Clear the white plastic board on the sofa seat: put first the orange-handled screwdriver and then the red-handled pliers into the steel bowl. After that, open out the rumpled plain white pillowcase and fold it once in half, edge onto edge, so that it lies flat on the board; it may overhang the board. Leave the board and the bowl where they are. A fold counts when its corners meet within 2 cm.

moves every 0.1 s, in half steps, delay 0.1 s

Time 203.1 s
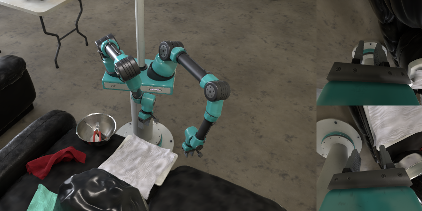C543 R479866580481595476442469424050 L556901549496600499408496461027

hold
hold
hold
L499484498
L499464498
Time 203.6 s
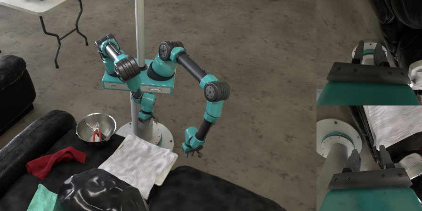C543 R479866580481595476442469424050 L556901549497600499408496461027

L496440498
L496424498
L491414494500496500500
L483418492500490500497
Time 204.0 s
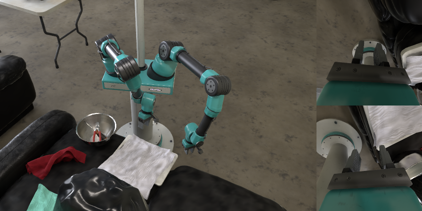C543 R479866580481595476442469424050 L555887549497600499408497461027

L458440484499474503500
L436466475499460506500
L422488470497452507500
L422502470496450505496
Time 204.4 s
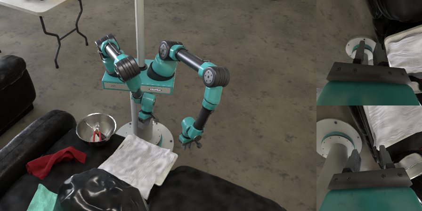C543 R479866580481595476442469424050 L545876544495600497419494442024

L433516475498458504500
L445528479499468503500
L464532486498482501500
L480530492
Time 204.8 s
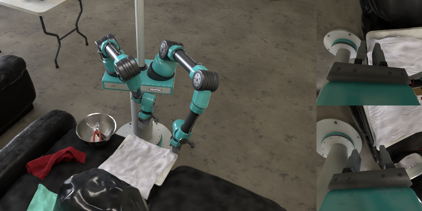C543 R479866580481595476442469424050 L532880539494600494439491421020

L492520496500498500500
hold
L500500500
hold
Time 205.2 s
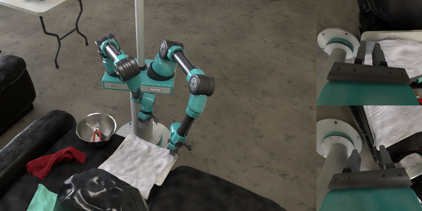C543 R479866580481595476442469424050 L530883538495600493440491420020

hold
L500506500502494499500
L500512500502488499500
L500514500503486498500
